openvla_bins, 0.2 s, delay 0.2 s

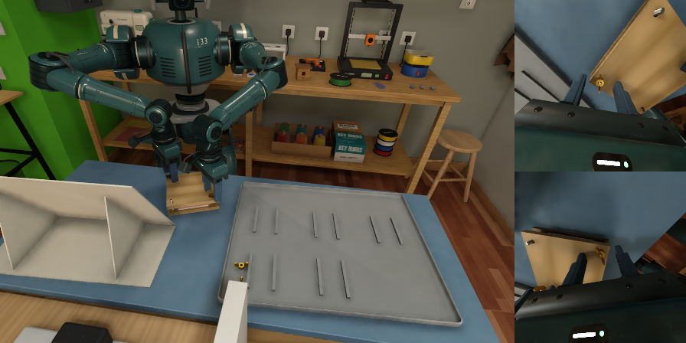R -275 7 936, -2 82 58, -60 -47 65, 51. L -131 60 867, -2 81 59, -60 -48 63, 50. Base. Camera 620, 3 -81 -59

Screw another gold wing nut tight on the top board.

128 127 128 130 56 77 121 128 128 128 131 55 76 121 128 128 128
